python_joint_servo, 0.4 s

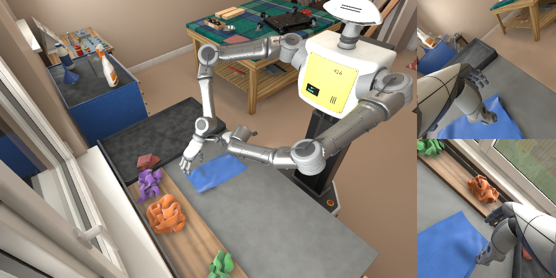R joints 75 57 -115 97 19 -32 101, 690 -248 83, 2 0 -100, 98 17 2, 81, tips 11 2 134, 25 99 136, 6 100 136, -11 100 131. L joints 71 8 -90 69 -85 34 149, 459 -240 66, 0 -2 -100, 10 99 -2, 73, tips 11 -6 134, 25 -96 136, 6 -95 135, -12 -96 131. Torso joints 793. Base. Camera 1027 448 1061, -37 -59 -72, -81 59 -7
right.servo_j([1.312, 0.996, -2.009, 1.701, 0.327, -0.553, 1.767])
right.gripper.move(0.081)
right.move_thumb(0.011, 0.002, 0.134)
right.move_index(0.025, 0.099, 0.136)
right.move_middle(0.006, 0.100, 0.136)
right.move_ring(-0.011, 0.100, 0.131)
left.servo_j([1.247, 0.147, -1.574, 1.205, -1.483, 0.594, 2.600])
left.gripper.move(0.073)
left.move_thumb(0.011, -0.006, 0.134)
left.move_index(0.025, -0.096, 0.136)
left.move_middle(0.006, -0.095, 0.135)
left.move_ring(-0.012, -0.096, 0.131)
torso.move(0.793)
base.move(0.000, 0.000, 0.000)

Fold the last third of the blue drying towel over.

right.servo_j([1.288, 0.991, -1.983, 1.731, 0.326, -0.654, 1.830])
right.gripper.move(0.073)
right.move_thumb(0.011, 0.005, 0.134)
right.move_index(0.025, 0.093, 0.136)
right.move_middle(0.006, 0.095, 0.136)
right.move_ring(-0.011, 0.095, 0.131)
left.servo_j([1.239, 0.171, -1.573, 1.222, -1.481, 0.593, 2.588])
left.move_index(0.025, -0.095, 0.135)
